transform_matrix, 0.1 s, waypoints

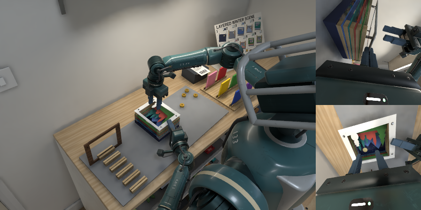R 538 -68 950, 1 1 -100, -100 4 -1, 40. L 447 -69 892, 86 -51 0, 0 1 100, 1. Base. Camera 9 515 1694, 48 -55 -69, -73 -68 3
right matrix: -0.040 -0.999 0.006 0.538 -0.999 0.040 0.007 -0.068 -0.007 -0.006 -1.000 0.950; gripper: 0.040
left matrix: 0.510 -0.001 0.860 0.447 0.860 0.005 -0.510 -0.069 -0.004 1.000 0.004 0.892; gripper: 0.001
base: 0.000 0.000 0.000

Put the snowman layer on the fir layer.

right matrix: -0.041 -0.999 0.006 0.538 -0.999 0.041 -0.002 -0.068 0.001 -0.006 -1.000 0.950
left matrix: 0.519 -0.004 0.855 0.447 0.855 -0.002 -0.519 -0.069 0.004 1.000 0.003 0.892; gripper: 0.015
base: 0.001 0.000 0.000
